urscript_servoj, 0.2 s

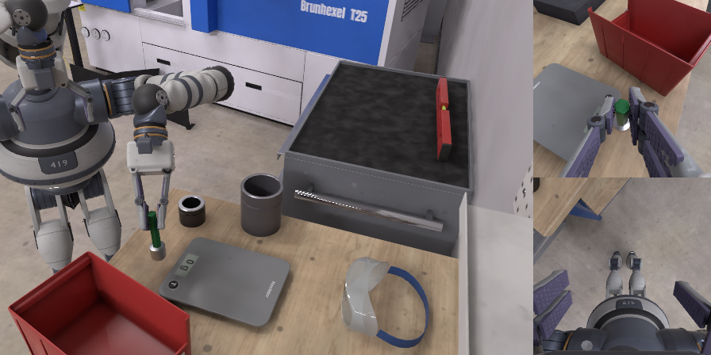R joints 170 5 78 80 -30 -98 71, 281 25 210, 0 0 -100, 0 -100 0, 120. L joints 133 43 88 96 82 66 39, 573 145 130, 67 -23 -70, -33 -94 0, 17. Torso joints 398. Camera 1236 39 698, -72 37 -58, 43 90 3
servoj([2.9595, 0.0960, 1.3534, 1.3890, -0.5228, -1.7032, 1.2452]) # right
rq_move(0) # right
servoj([2.3283, 0.7421, 1.5368, 1.6714, 1.4372, 1.1504, 0.6781]) # left
rq_move(219) # left
set_torso([0.398])

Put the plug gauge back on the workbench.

servoj([2.9587, 0.0943, 1.3530, 1.3881, -0.5234, -1.7031, 1.2450]) # right
servoj([2.3159, 0.7519, 1.5540, 1.7777, 1.4743, 1.1164, 0.6583]) # left
rq_move(255) # left
